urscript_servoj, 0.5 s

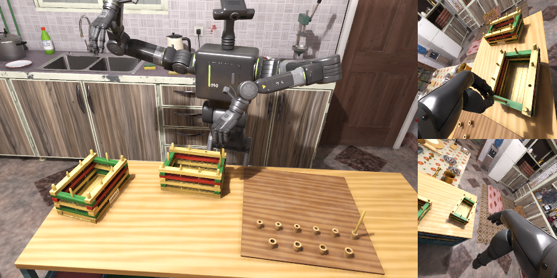R joints 147 76 -86 101 -85 114 -148, 310 -428 503, 0 0 -100, 99 -14 0, 96, tips 15 -12 123, 21 106 124, 4 106 125, -13 107 122, -28 104 102. L joints 116 40 -114 115 82 -47 39, 448 82 213, 0 4 -100, -77 64 3, 0, tips 15 -37 125, 24 -53 125, 6 -51 126, -9 -40 64, -21 -39 58. Torso joints 351. Base. Camera 1331 257 806, -82 -21 -54, -26 97 2
servoj([2.5576, 1.3332, -1.4961, 1.7699, -1.4846, 1.9848, -2.5848]) # right
rq_move(0) # right
set_thumb([0.015, -0.012, 0.123]) # right
set_index([0.021, 0.106, 0.124]) # right
set_middle([0.004, 0.106, 0.125]) # right
set_ring([-0.013, 0.107, 0.122]) # right
set_little([-0.028, 0.104, 0.102]) # right
servoj([2.0304, 0.7057, -1.9895, 2.0036, 1.4242, -0.8265, 0.6891]) # left
rq_move(255) # left
set_thumb([0.015, -0.037, 0.125]) # left
set_index([0.024, -0.053, 0.125]) # left
set_middle([0.006, -0.051, 0.126]) # left
set_ring([-0.009, -0.040, 0.064]) # left
set_little([-0.021, -0.039, 0.058]) # left
set_torso([0.351])
set_base([0.000, 0.000, 0.0000])

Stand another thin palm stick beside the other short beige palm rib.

servoj([2.0284, 0.7027, -2.0158, 2.0269, 1.3599, -0.8073, 0.7383]) # left
set_thumb([0.015, -0.039, 0.123]) # left
set_index([0.024, -0.051, 0.125]) # left
set_middle([0.006, -0.049, 0.125]) # left
